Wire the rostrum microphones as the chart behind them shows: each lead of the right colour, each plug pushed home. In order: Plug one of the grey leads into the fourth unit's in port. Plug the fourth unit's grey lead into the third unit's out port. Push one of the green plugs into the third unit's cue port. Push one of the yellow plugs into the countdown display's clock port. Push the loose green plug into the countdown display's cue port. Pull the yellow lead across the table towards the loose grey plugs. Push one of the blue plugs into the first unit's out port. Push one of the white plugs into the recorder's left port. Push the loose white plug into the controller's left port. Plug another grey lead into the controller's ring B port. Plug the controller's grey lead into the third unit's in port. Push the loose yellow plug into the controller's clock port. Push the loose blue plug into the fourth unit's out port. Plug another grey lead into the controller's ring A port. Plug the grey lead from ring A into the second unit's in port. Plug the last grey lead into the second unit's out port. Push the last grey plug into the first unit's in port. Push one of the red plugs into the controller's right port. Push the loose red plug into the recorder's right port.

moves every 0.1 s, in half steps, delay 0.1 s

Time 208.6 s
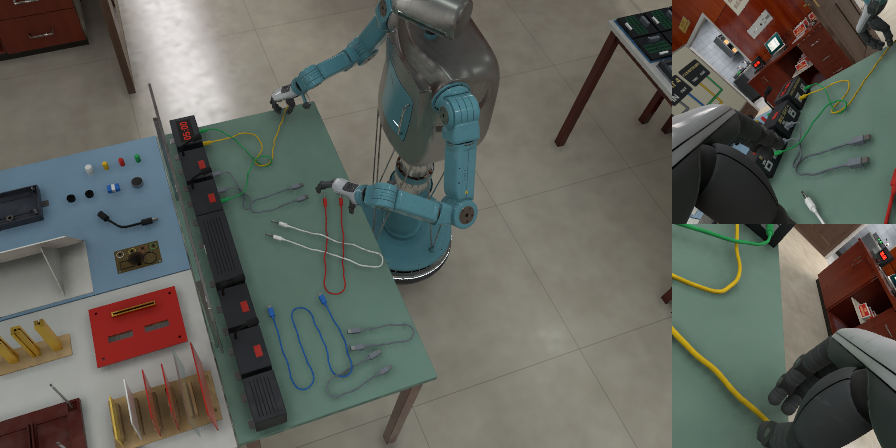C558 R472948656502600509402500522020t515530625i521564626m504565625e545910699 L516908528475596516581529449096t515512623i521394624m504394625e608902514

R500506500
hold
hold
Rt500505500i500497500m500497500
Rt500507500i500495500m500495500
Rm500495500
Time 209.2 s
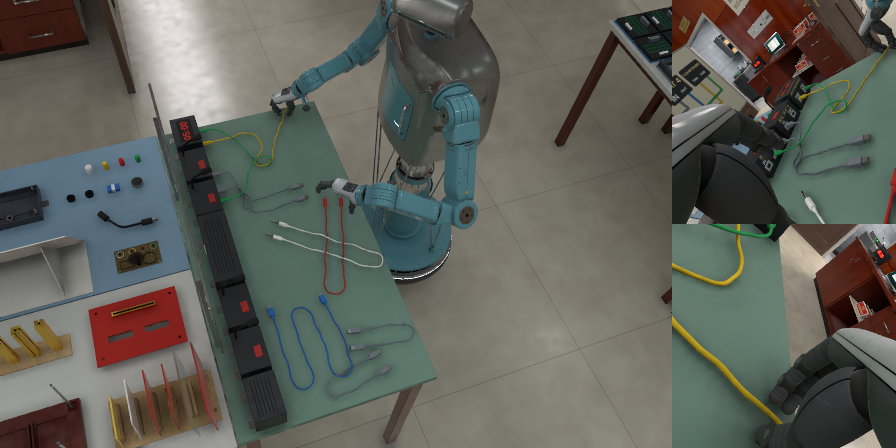C558 R472949656502600509403500522018t515531625i521564626m504563625e546910699 L516908528475596516581529449096t515512623i521394624m504394625e608902514

Rt500506500i500494500m500495500
Rt500506500i500494500m500495500
Rt500506500i500493500m500495500
Rt500506499i500492499m500494499
Rt500507500i500492499m500494500
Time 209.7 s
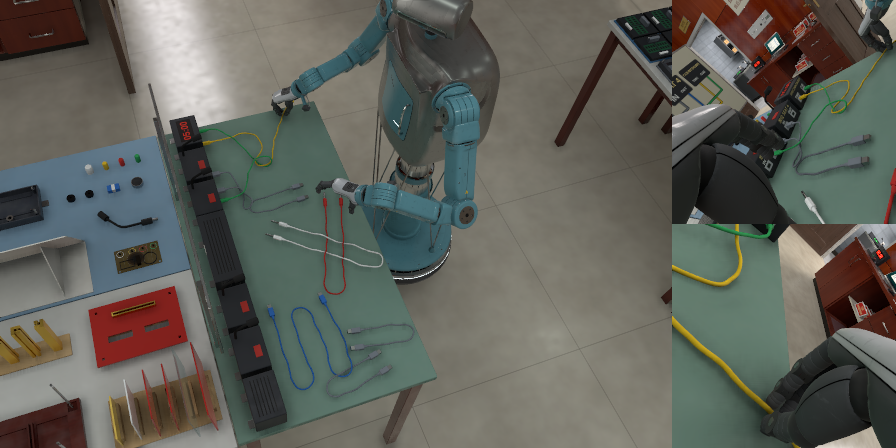C558 R471949656501600509403499522003t515539625i521557627m504556626e545910699 L516908528475596516581529449096t515512623i521394624m504394625e608902514

Rt500507499i500491498m500494499
Rt500503499i500491498m500493499
Rt500505498i500494498m500496498
Rt501513497i499492498m500496498
Rt501518495i499491497m500495497
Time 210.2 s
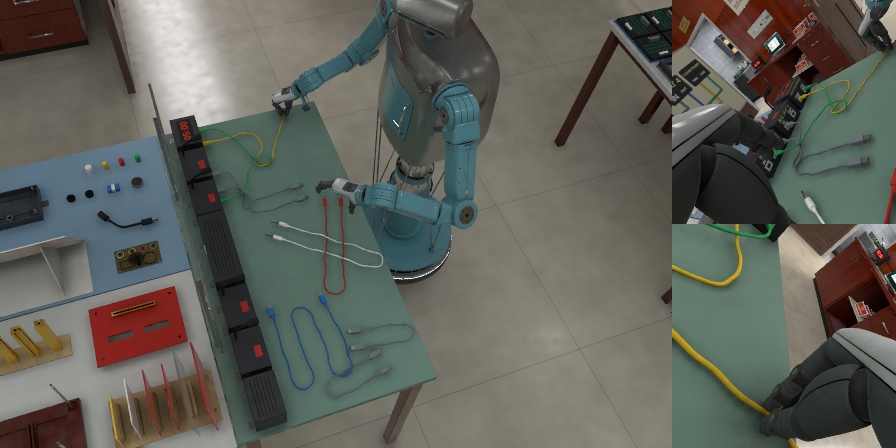C558 R471949656502600510403499522000t515538626i521554627m504553627e545910699 L516908528475596516581529449096t515512623i521394624m504394625e608902514

Rt501519495i499490496
Ri499489496
hold
hold
hold
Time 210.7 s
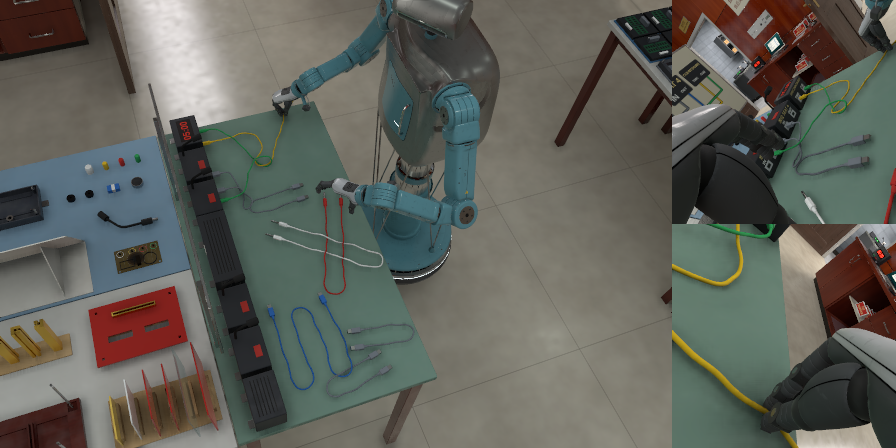C558 R472949656502600509403500522000t515541626i521555627m503553627e546910699 L516908528475596516581530449096t515512623i521394624m504394625e608902514

R505502486501492498500
R507500471501486498500
R509494458500478500500
R512490450500474500500
R514486444498470499500
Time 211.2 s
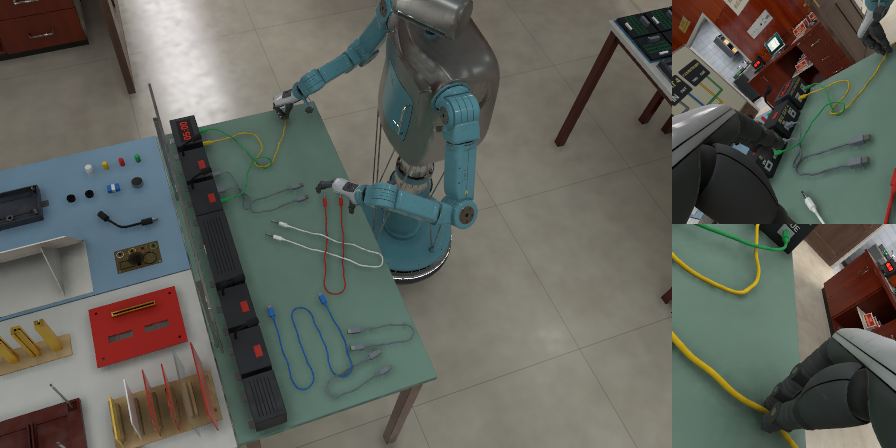C558 R473948650501599510401500511000t515541626i521555627m503553627e545910697 L516908528475596516581529449096t515512623i521394624m504394625e608902514

R514486437498466499500
R514484437500464500500
R514486437500466500500
R515488435498466499500e480496486
R514494437498468499500e480496484
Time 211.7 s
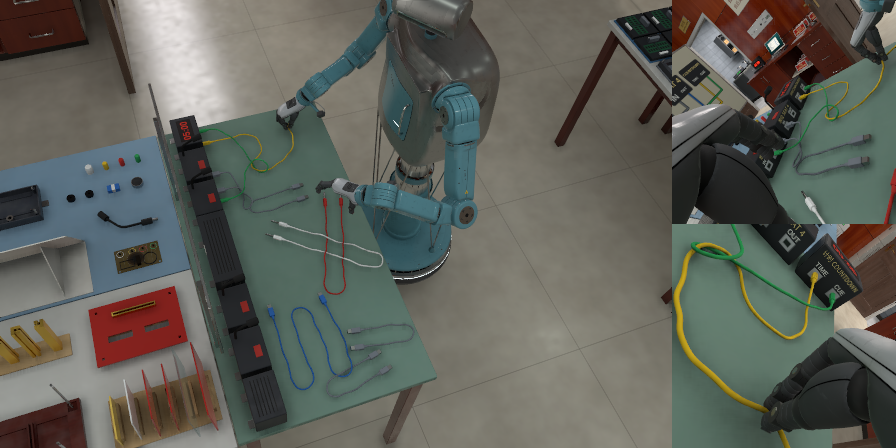C558 R477945633498599510402500480000t515541626i521555627m503553626e541910694 L516908528475596516581529449096t515512623i521394624m504394625e608902514

R513506441500476500500e487502477
R513520446500484500500e495506472
R510524456500490500500
R509522465500494500500t501516495
R505512479t500509497i500494497m501500498
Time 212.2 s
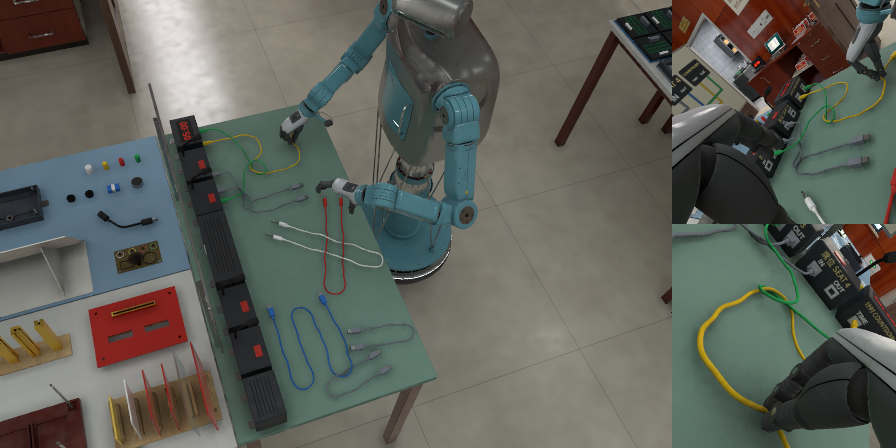C558 R480948619496599510407500463000t515541626i521555627m503553626e539911687 L516908528475596516581529449096t515512623i521394624m504394625e608902514

R501504491497498501500t499492500i500507500m501508499
Rt499486499i500511499m501510499
R501500503500500500500t500485499i500509499m500513500
Rt500489498i500509499
R500500500t500495499i500504499m500505500
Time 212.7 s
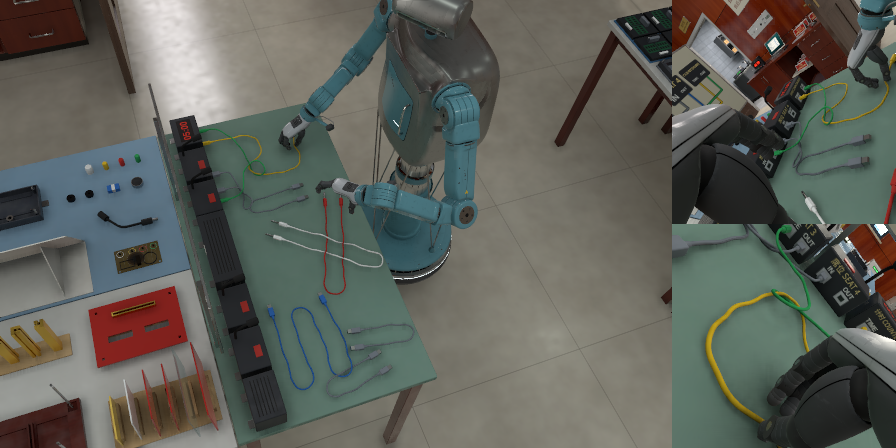C558 R481949617496599509407500462021t515529625i521565626m504565625e539911687 L516908528475596516581529449096t515512623i521394624m504394625e608902514

Ri500502500m500501500
R500496500
R500476500
R500454500
R499440502
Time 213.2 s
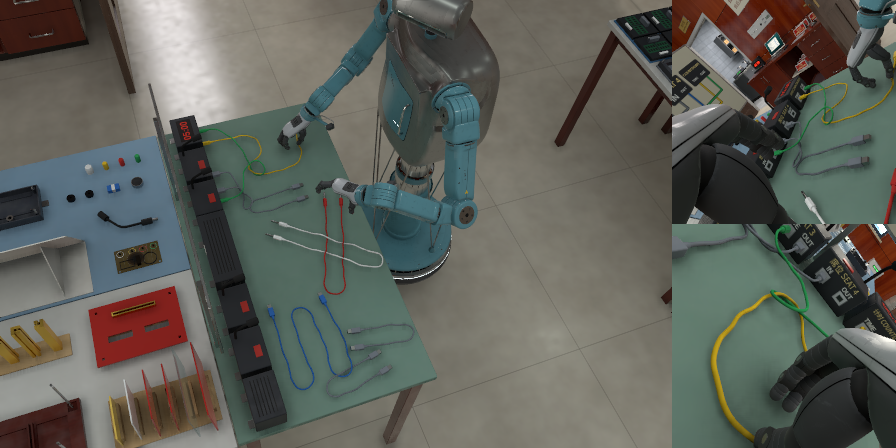C558 R481946617496599509407500462027t515526624i521568626m504567625e538911686 L516908528475596516581529449096t515512623i521394624m504394625e608902514

R497436501
R500440500
R501450498
R500472500
R500490500
